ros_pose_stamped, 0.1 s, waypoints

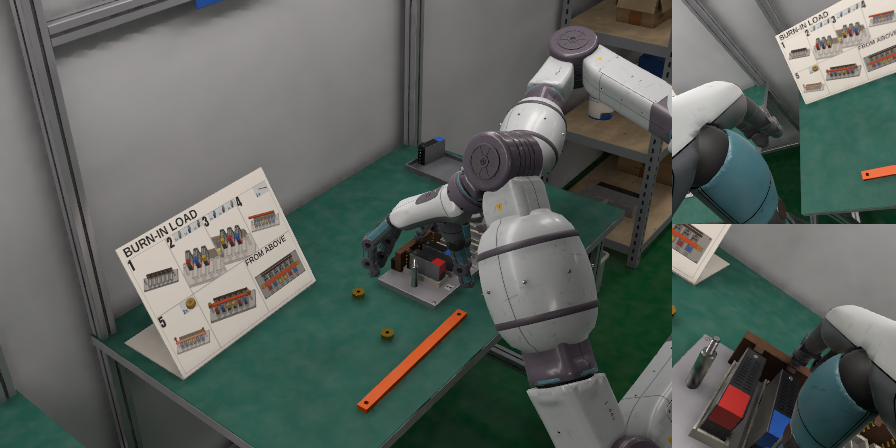R 668 -117 77, 19 -7 -98, 92 -33 20, 76, tips 21 -6 154, 22 126 154, 9 54 92. L 566 438 418, 0 0 -100, -100 0 0, 119, tips 21 14 152, 30 -130 154, 6 -130 154. Base. Camera 289 1453 1176, 32 -78 -54, -93 -36 -3
right_pose: {position: {x: 0.6676, y: -0.1167, z: 0.0766}, orientation: {x: 0.813, y: 0.573, z: 0.057, w: 0.084}}
right_gripper: {position: 0.0759}
right_thumb: {thumb_x: 0.0211, thumb_y: -0.0063, thumb_z: 0.1537}
right_index: {index_x: 0.0216, index_y: 0.1259, index_z: 0.1540}
right_middle: {middle_x: 0.0089, middle_y: 0.0540, middle_z: 0.0922}
left_pose: {position: {x: 0.5661, y: 0.4378, z: 0.4175}, orientation: {x: 0.707, y: -0.707, z: 0.000, w: 0.001}}
left_gripper: {position: 0.1190}
left_thumb: {thumb_x: 0.0214, thumb_y: 0.0135, thumb_z: 0.1519}
left_index: {index_x: 0.0299, index_y: -0.1296, index_z: 0.1536}
left_middle: {middle_x: 0.0058, middle_y: -0.1301, middle_z: 0.1545}
base: {forward: 0.0000, left: 0.0000, turn_left: 0.000}

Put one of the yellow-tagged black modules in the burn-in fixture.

right_pose: {position: {x: 0.6583, y: -0.1480, z: 0.1202}, orientation: {x: 0.813, y: 0.572, z: 0.062, w: 0.085}}
right_gripper: {position: 0.0765}
right_thumb: {thumb_x: 0.0211, thumb_y: -0.0083, thumb_z: 0.1537}
right_index: {index_x: 0.0216, index_y: 0.1239, index_z: 0.1550}
right_middle: {middle_x: 0.0089, middle_y: 0.0540, middle_z: 0.0924}
left_pose: {position: {x: 0.5661, y: 0.4379, z: 0.4179}, orientation: {x: 0.707, y: -0.707, z: 0.000, w: 0.000}}
